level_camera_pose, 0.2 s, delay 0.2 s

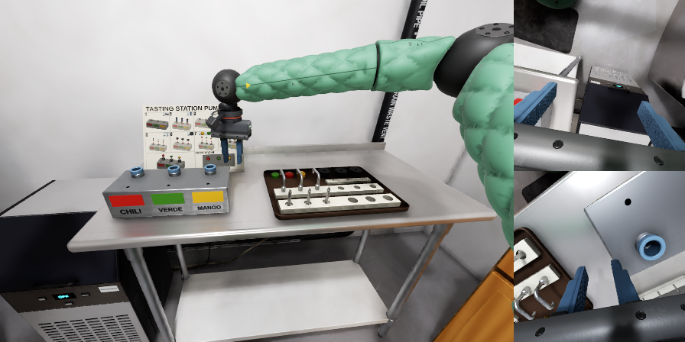R -74 257 575, 0 100 0, -98 0 21, 32. L -552 143 277, 0 100 0, -99 0 -10, 110. Base. Head -6 27. Camera 1343, 0 46 89, 100 0 0
R481564394500600500402500521032 L362536319500600500401500490110 B500500500 E500500

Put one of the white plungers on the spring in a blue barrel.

R505567390500600500402500521032 E501500
